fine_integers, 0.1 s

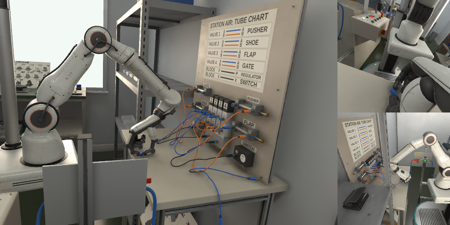R 446 -81 857, -6 -24 -97, -96 28 -1, 3, tips 24 49 154, 25 85 156, 9 62 106, -14 57 94, -30 56 85. Base. Camera 74 -988 1311, 46 85 -24, 88 -46 8
44617,-8140,85736,17625,-23474,2325,287,2421,4933,15429,2521,8517,15643,922,6184,10558,-1440,5720,9366,-3038,5565,8479,0,0,0

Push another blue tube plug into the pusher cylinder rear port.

44574,-8107,85669,17625,-23473,2323,1,2446,5140,15425,2577,8011,15638,914,6203,10591,-1450,5722,9366,-2949,5561,8450,2,6,2
